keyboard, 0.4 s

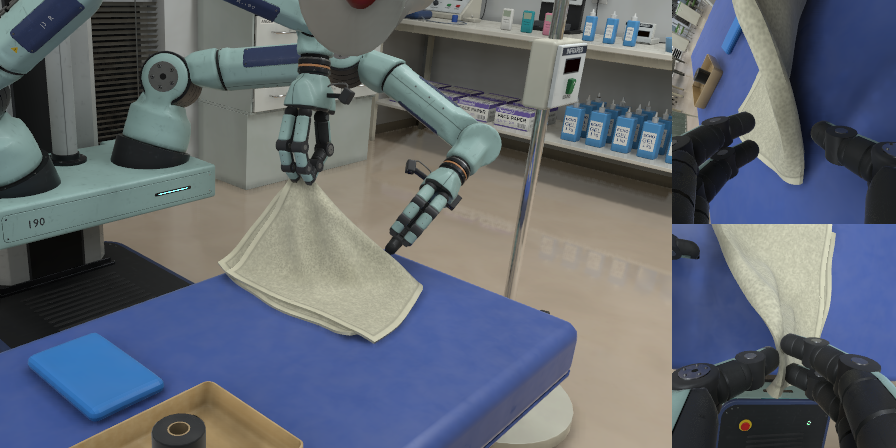R -31 372 1217, -2 96 -29, -57 -25 -79, 1, tips 0 -15 175, 15 6 178, -15 11 176. L 153 489 1211, -57 54 -61, -14 67 73, 52, tips 0 38 177, 15 -37 178, -15 -36 178. Camera 569, 2 36 93, 100 -7 0

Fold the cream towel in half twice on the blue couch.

R> x1 L> a23 f5 w14 k10 q14 j7 z8 thumb 0 3 0 index 0 -3 0 middle 0 -3 0
